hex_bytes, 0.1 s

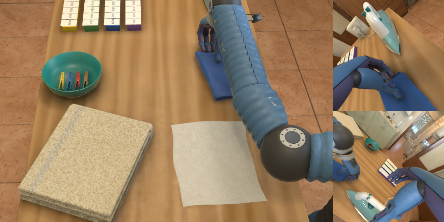R 239 700 1300, 0 100 0, -100 0 -6, 116, tips 15 -27 139, 23 111 142, 6 111 142, -11 112 137. L 163 973 1126, 4 99 -15, 26 -16 -95, 47, tips 14 -10 144, 23 -72 142, 6 -73 142, -11 -73 137. Camera 992, 1 74 67, 100 -2 0

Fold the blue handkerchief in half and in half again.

80080080080080080000080080080080080080080080080080080080080080080080080080099D7FE7E680080081D7FF800814800800813800
